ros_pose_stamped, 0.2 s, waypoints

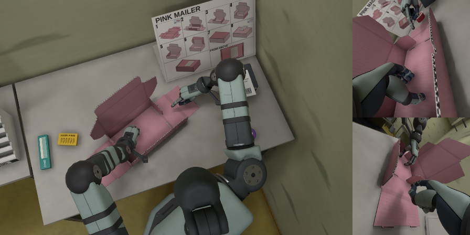R 440 -316 836, 10 18 -98, 48 85 21, 0, tips 27 66 80, 24 93 101, 4 34 54, -9 32 50. L 454 -63 815, 0 -1 -100, -64 77 -1, 45, tips 13 -11 105, 18 -68 105, 4 -68 105, -10 -69 102. Base. Camera 75 55 2143, 24 -22 -95, -66 -75 0
right_pose: {position: {x: 0.4405, y: -0.3158, z: 0.8363}, orientation: {x: 0.253, y: 0.962, z: 0.102, w: 0.027}}
right_gripper: {position: 0.0000}
right_thumb: {thumb_x: 0.0270, thumb_y: 0.0657, thumb_z: 0.0796}
right_index: {index_x: 0.0241, index_y: 0.0926, index_z: 0.1014}
right_middle: {middle_x: 0.0042, middle_y: 0.0338, middle_z: 0.0541}
right_ring: {ring_x: -0.0085, ring_y: 0.0315, ring_z: 0.0495}
left_pose: {position: {x: 0.4538, y: -0.0626, z: 0.8149}, orientation: {x: 0.341, y: -0.940, z: 0.005, w: 0.001}}
left_gripper: {position: 0.0447}
left_thumb: {thumb_x: 0.0129, thumb_y: -0.0106, thumb_z: 0.1045}
left_index: {index_x: 0.0176, index_y: -0.0679, index_z: 0.1049}
left_middle: {middle_x: 0.0038, middle_y: -0.0679, middle_z: 0.1051}
left_ring: {ring_x: -0.0103, ring_y: -0.0686, ring_z: 0.1020}
base: {forward: 0.0000, left: 0.0000, turn_left: 0.000}

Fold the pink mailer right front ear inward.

right_pose: {position: {x: 0.4213, y: -0.3469, z: 0.8405}, orientation: {x: 0.244, y: 0.964, z: 0.106, w: 0.027}}
right_thumb: {thumb_x: 0.0274, thumb_y: 0.0658, thumb_z: 0.0801}
right_index: {index_x: 0.0240, index_y: 0.0926, index_z: 0.1014}
right_middle: {middle_x: 0.0042, middle_y: 0.0338, middle_z: 0.0540}
right_ring: {ring_x: -0.0085, ring_y: 0.0315, ring_z: 0.0498}
left_pose: {position: {x: 0.4544, y: -0.0635, z: 0.8063}, orientation: {x: 0.341, y: -0.940, z: 0.013, w: -0.003}}
left_gripper: {position: 0.0294}
left_thumb: {thumb_x: 0.0137, thumb_y: -0.0238, thumb_z: 0.1034}
left_index: {index_x: 0.0175, index_y: -0.0673, index_z: 0.1047}
left_middle: {middle_x: 0.0032, middle_y: -0.0676, middle_z: 0.1053}
left_ring: {ring_x: -0.0103, ring_y: -0.0684, ring_z: 0.1024}
base: {forward: 0.0001, left: -0.0001, turn_left: 0.000}
